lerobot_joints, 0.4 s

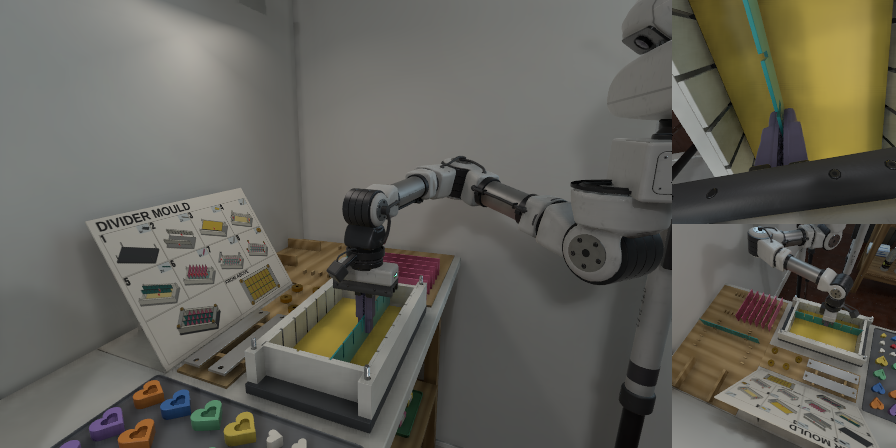R joints 45 103 -86 123 -77 86 -13, 623 124 47, 0 1 -100, 100 1 0, 2. Torso joints 578. Base. Camera 401 711 397, 42 -88 -24, -91 -42 -3
{"j1.pos": 45.0, "j2.pos": 102.6, "j3.pos": -85.8, "j4.pos": 122.7, "j5.pos": -77.0, "j6.pos": 86.1, "j7.pos": -12.6, "grip.pos": 2, "t1.pos": 577.5, "forward.pos": 0.0, "left.pos": 0.0, "turn_left.pos": 0.0}

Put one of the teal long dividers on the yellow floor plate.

{"j1.pos": 45.3, "j2.pos": 102.4, "j3.pos": -85.6, "j4.pos": 122.8, "j5.pos": -77.0, "j6.pos": 85.8, "j7.pos": -12.7, "grip.pos": 20, "t1.pos": 577.5, "forward.pos": 0.0, "left.pos": 0.0, "turn_left.pos": 0.0}
